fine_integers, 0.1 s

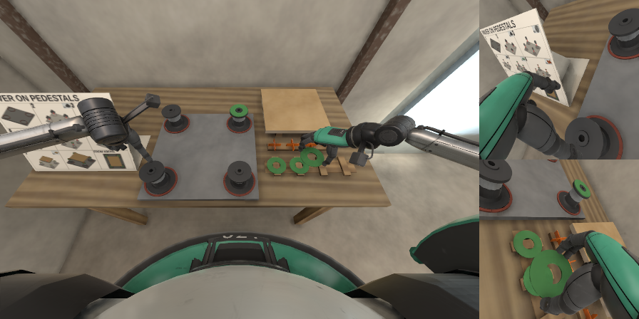R 396 -254 118, 0 0 -100, 71 70 0, 72, tips 15 4 125, 24 91 125, 6 91 125, -10 43 56, -22 42 51. L 382 312 175, 0 0 -100, -64 -77 0, 96, tips 15 12 123, 24 -104 125, 6 -106 125, -10 -40 66, -22 -40 59. Base. Head 0 55. Camera 97 0 576, 52 0 -85, 0 -100 0
39643,-25414,11758,-12070,-28996,-1,7210,1503,399,12465,2366,9135,12518,615,9083,12528,-1023,4266,5562,-2190,4200,5068,38222,31226,17547,-29495,10721,-19,9600,1517,1225,12281,2380,-10383,12497,620,-10625,12507,-968,-4017,6588,-2163,-3964,5928,0,0,0,-5,9594

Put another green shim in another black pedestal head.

38755,-21609,12228,-12057,-28990,-37,5749,1547,1616,12470,2288,8382,12549,624,8563,12509,-1036,4293,5529,-2148,4199,5068,38224,31227,17549,-29496,10722,-23,9600,1531,1174,12280,2400,-10564,12429,612,-10688,12496,-969,-4026,6595,-2152,-3963,5933,7,-10,3,-3,9593
